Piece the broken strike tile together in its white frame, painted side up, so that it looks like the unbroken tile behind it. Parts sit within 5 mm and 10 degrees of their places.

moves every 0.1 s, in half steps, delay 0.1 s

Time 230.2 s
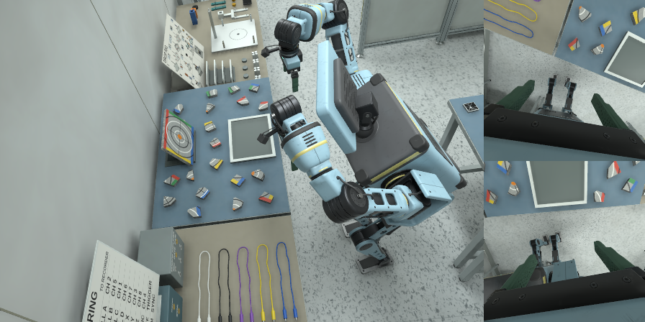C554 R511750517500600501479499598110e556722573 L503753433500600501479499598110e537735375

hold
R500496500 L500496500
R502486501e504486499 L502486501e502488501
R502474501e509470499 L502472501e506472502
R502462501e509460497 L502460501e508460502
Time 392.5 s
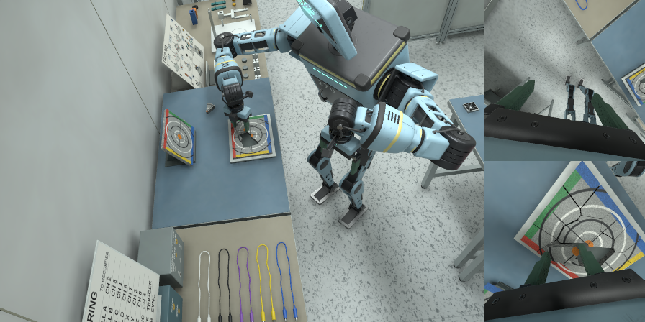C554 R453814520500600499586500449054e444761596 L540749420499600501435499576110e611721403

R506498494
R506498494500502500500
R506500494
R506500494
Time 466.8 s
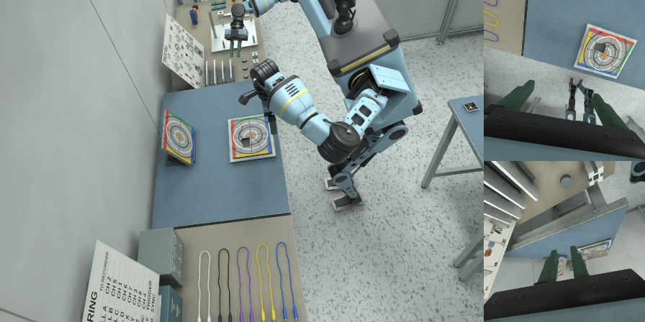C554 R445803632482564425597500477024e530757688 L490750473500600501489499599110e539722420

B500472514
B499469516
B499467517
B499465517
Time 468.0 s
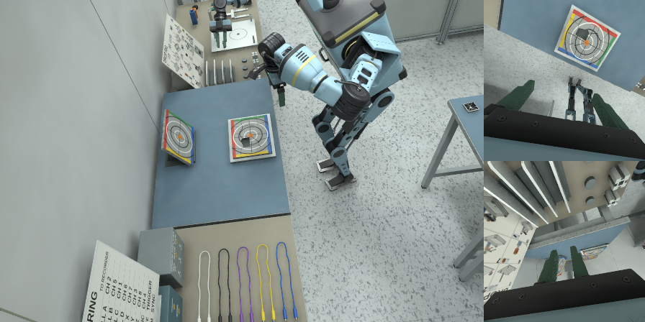C554 R427803655495564424600500493024e501757724 L497750505500600501473499596110e554722460

B499464518
B499465517
B499467516
B499469515
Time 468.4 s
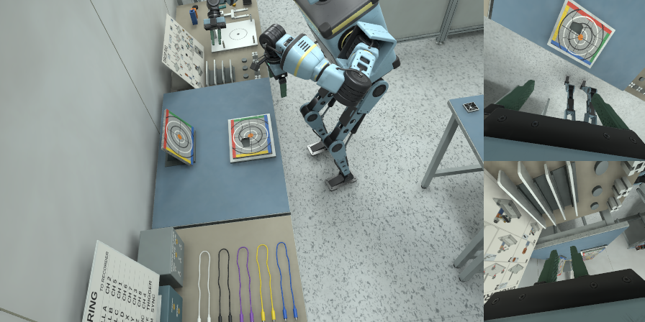C554 R421803661498564423600500498024e493757732 L498750515500600501468499595110e557722471

B499471514
B499473514
B499476513
B499479511
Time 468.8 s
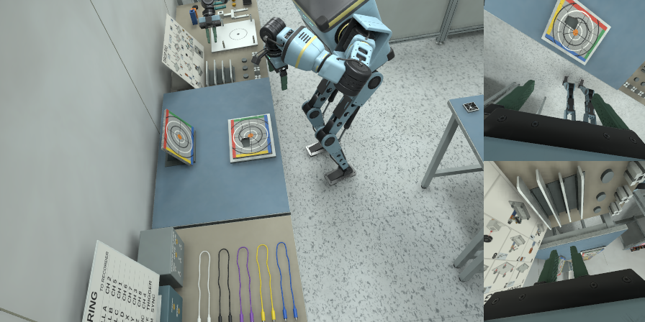C554 R415803667502564423600500503024e482757742 L498749524500600501464499593110e560722485

B499482509
B500484507
B500488506
B500491504
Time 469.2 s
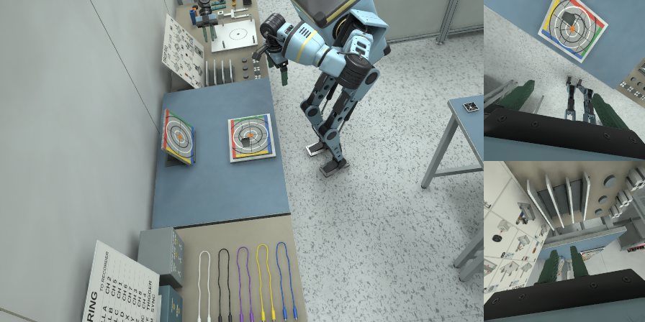C554 R411803670504564423600500505024e477757746 L498749529500600501461499592110e561722491

B499495503
hold
hold
hold
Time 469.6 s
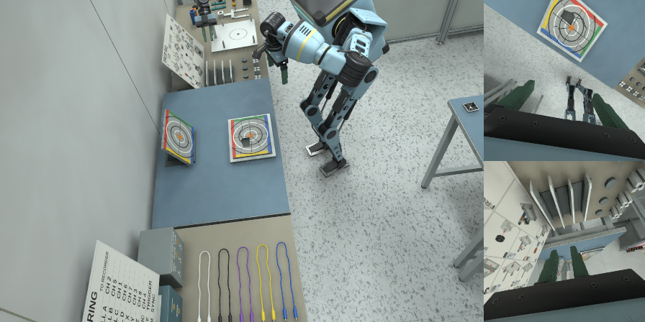C554 R411803670504564423600500505024e476757747 L499749530500600501461499592110e561722493

hold
hold
hold
hold
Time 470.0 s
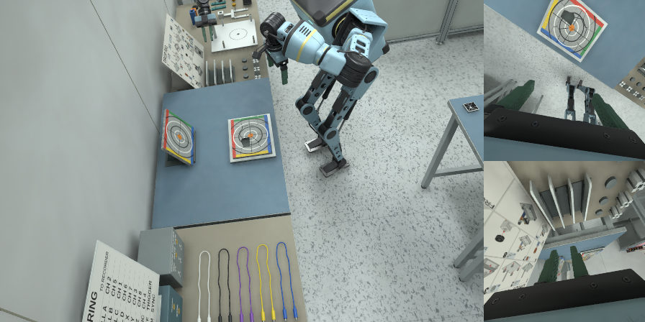C554 R411803670504564423600500505024e476757747 L499750530500600501461499592110e561722492

R500512500
R498528499
R498548501
R496560501
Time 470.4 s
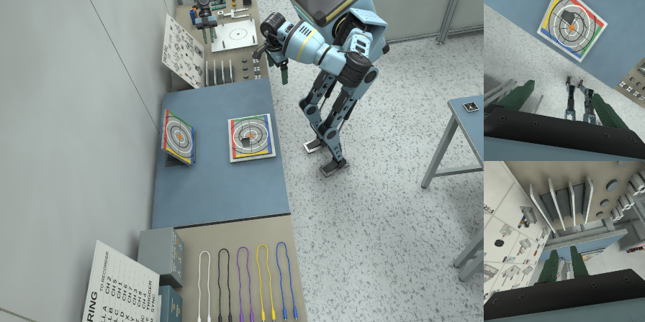C554 R411809670504564423600500506024e475759746 L499750530500600501461499592110e561722492

R498566501
R498564499
R498550501
R498534499
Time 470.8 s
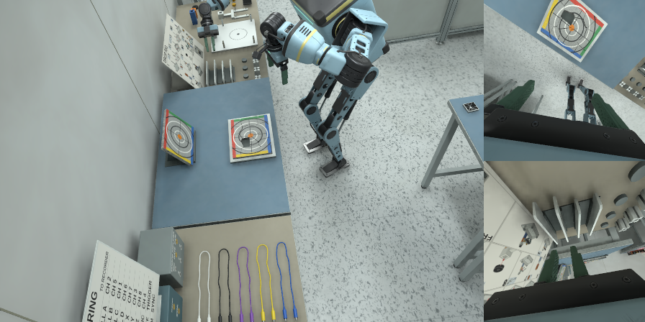C554 R410822670504564423600500506024e474764744 L499750530500600501461499592110e561722492

R498518501
hold
R500500500
hold
R501502498
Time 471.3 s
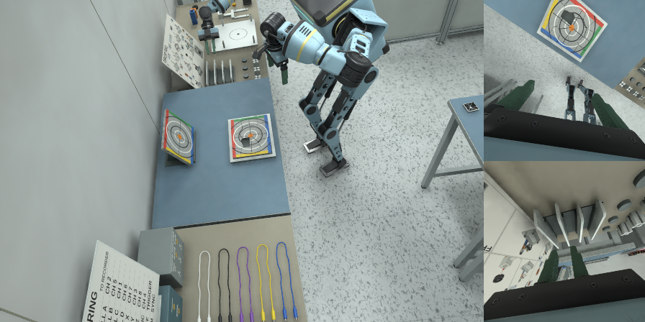C554 R410824670504564423600500505024e473765743 L499750530500600501461499592110e561722492

R506516495
R509536490499498502500
R507552492
R503562497
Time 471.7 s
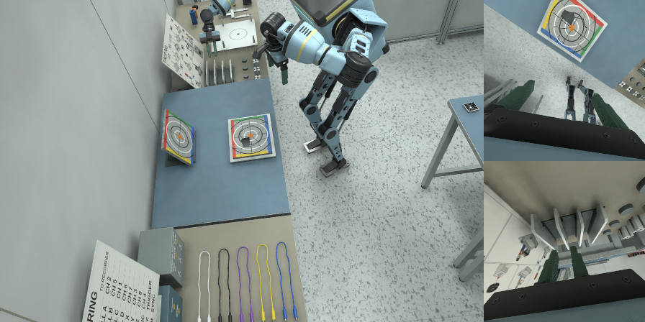C554 R411831669504564423600501506024e473768742 L499750530500600501461499592110e561722492

R502560501e493520483
R500552500
R500538500
R502530501
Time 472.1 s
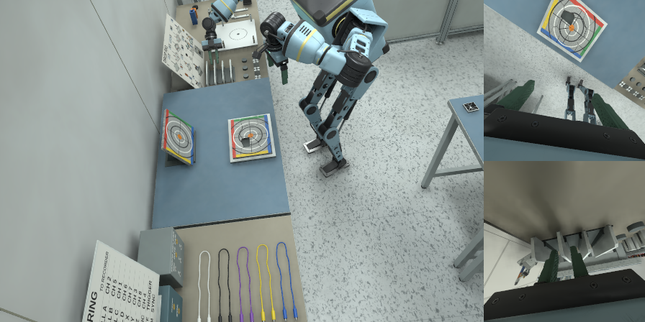C554 R411843669504564423600501506024e472773738 L499750530500600501461499592110e561722492

R500518500
R500512500
hold
hold
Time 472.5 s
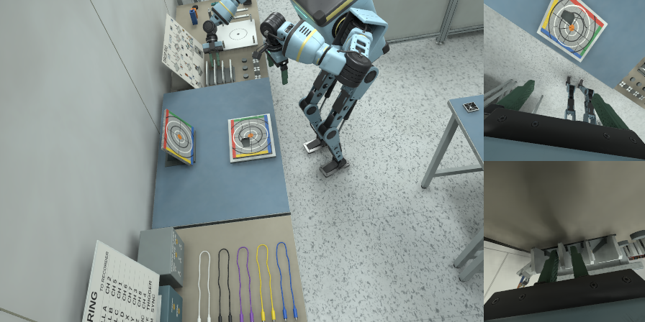C554 R411845669504564423600501506024e471775737 L499750530500600501461499592110e561722492

hold
R498500501502500501476
hold
R498500499
hold
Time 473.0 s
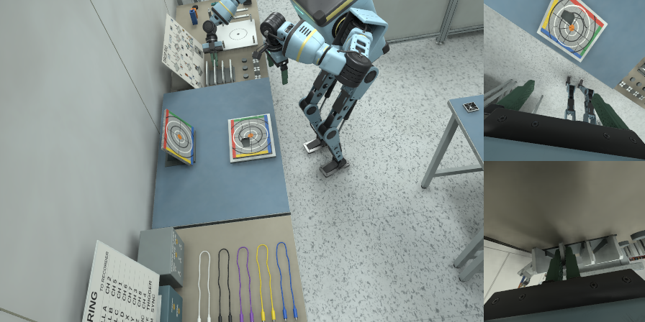C554 R411845669504565424600501506005e471774737 L499750530500600501461499592110e561722492

hold
R500498500500502500500
R500496500
R500492500
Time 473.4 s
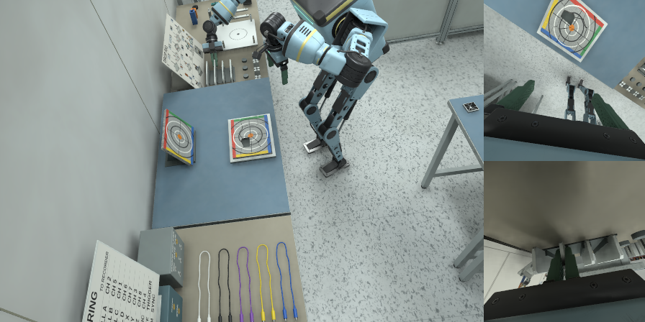C554 R411845669503565424600501505005e471774737 L499750530500600501461499592110e561722492

R500490500
R500488500
R500488500
R500488500
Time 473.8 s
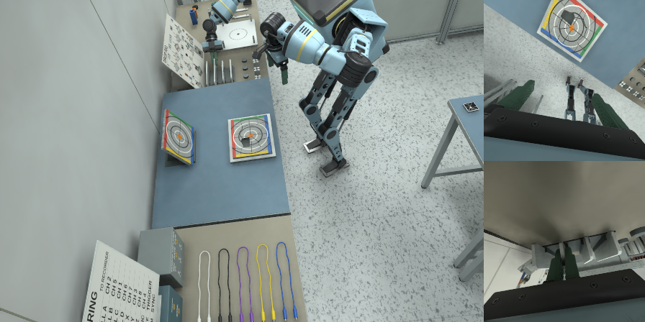C554 R411843669503565424600501505005e472773738 L499750530500600501461499592110e561722492

R500486500
R500490500
hold
hold
